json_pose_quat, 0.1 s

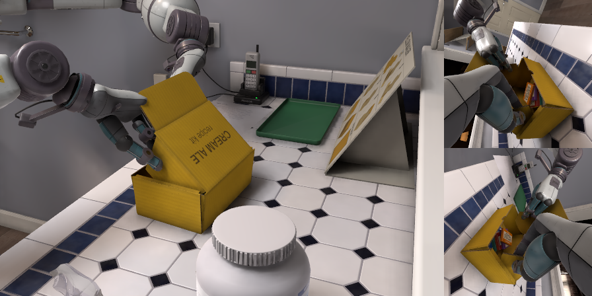R 730 33 128, 63 6 -77, 2 100 9, 0, tips 19 43 152, 27 60 154, 9 56 79. L 733 213 124, 61 -9 -78, 4 100 -9, 0, tips 22 -44 152, 26 -62 154, 9 -56 79. Base. Camera 1148 -581 474, -39 82 -41, 90 43 0
{"right": {"position": [0.730, 0.033, 0.128], "rotation": [0.334, 0.026, 0.941, 0.040], "gripper": 0.000, "thumb": [0.019, 0.043, 0.152], "index": [0.027, 0.060, 0.154], "middle": [0.009, 0.056, 0.079]}, "left": {"position": [0.733, 0.213, 0.124], "rotation": [0.325, 0.003, 0.944, -0.049], "gripper": 0.000, "thumb": [0.022, -0.044, 0.152], "index": [0.026, -0.062, 0.154], "middle": [0.009, -0.056, 0.079]}, "base": [0.000, 0.000, 0.000]}

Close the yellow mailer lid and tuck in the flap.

{"right": {"position": [0.728, 0.030, 0.124], "rotation": [0.329, 0.037, 0.943, 0.038], "thumb": [0.021, 0.050, 0.150], "index": [0.027, 0.052, 0.150], "middle": [0.009, 0.056, 0.078]}, "left": {"position": [0.734, 0.212, 0.123], "rotation": [0.323, 0.003, 0.945, -0.048], "thumb": [0.022, -0.058, 0.147], "index": [0.027, -0.050, 0.148]}}
